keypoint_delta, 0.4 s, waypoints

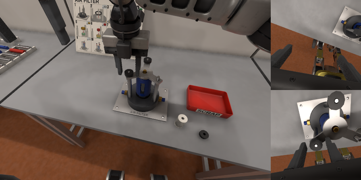R -21 243 282, 0 100 0, 99 0 -15, 45. L -204 108 233, 0 100 0, 100 0 -9, 110. Base. Head 5 50. Camera 422, 0 77 64, 100 0 0

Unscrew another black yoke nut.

R501500499512500530487500470 B500500500 E500499
